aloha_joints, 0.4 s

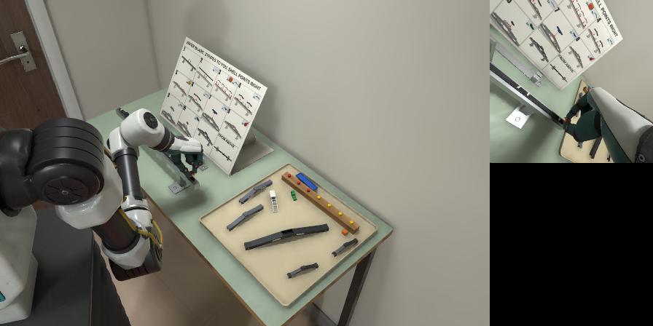R joints 6 7 103 -32 -99 52, 382 -376 112, -19 -10 -98, 43 -90 1, 0, tips 15 36 124, 16 56 126, 7 45 63, -10 43 56, -21 40 52. Torso joints 451. Base. Camera -462 -330 916, 71 -17 -68, -23 -97 0
[0.104, 0.124, 1.795, -0.559, -1.729, 0.908, 0.00, 0.015, 0.036, 0.124, 0.016, 0.056, 0.126, 0.007, 0.045, 0.063, -0.010, 0.043, 0.056, -0.021, 0.040, 0.052, 0.451, 0.000, 0.000, 0.000]

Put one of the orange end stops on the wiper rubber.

[0.095, 0.093, 1.750, -0.636, -1.684, 0.953, 0.00, 0.017, 0.047, 0.121, 0.018, 0.045, 0.122, 0.007, 0.045, 0.063, -0.010, 0.042, 0.056, -0.021, 0.041, 0.052, 0.451, 0.000, 0.000, 0.000]
